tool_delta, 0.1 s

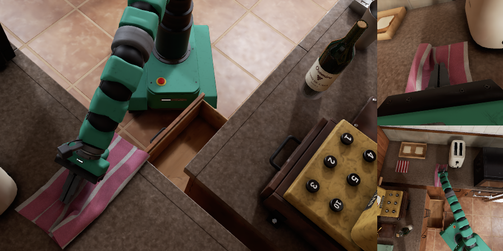R -180 951 239, -38 59 -71, -88 0 47, 2. Camera 1874, 11 90 42, 99 -12 0

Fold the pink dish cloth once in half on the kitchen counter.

R502515495489500508499
